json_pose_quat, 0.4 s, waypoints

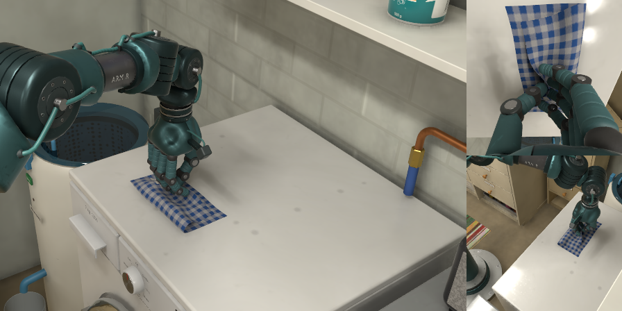R 706 -254 887, 0 0 -100, -71 71 0, 0, tips 0 -5 145, 35 1 145, 12 12 148, -12 10 149, -35 -5 144. Camera -293 -481 1612, 83 10 -54, 15 -99 5
{"arm": {"position": [0.706, -0.254, 0.887], "rotation": [0.001, 0.383, -0.924, -0.001], "gripper": 0.000, "thumb": [0.000, -0.005, 0.145], "index": [0.035, 0.001, 0.145], "middle": [0.012, 0.012, 0.148], "ring": [-0.012, 0.010, 0.149], "little": [-0.035, -0.005, 0.144]}}

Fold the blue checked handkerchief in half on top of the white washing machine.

{"arm": {"position": [0.708, -0.254, 0.885], "rotation": [0.000, 0.383, -0.924, 0.001], "thumb": [0.000, -0.004, 0.142], "index": [0.035, 0.010, 0.146], "middle": [0.012, 0.013, 0.146], "ring": [-0.012, 0.009, 0.146], "little": [-0.035, 0.004, 0.146]}}
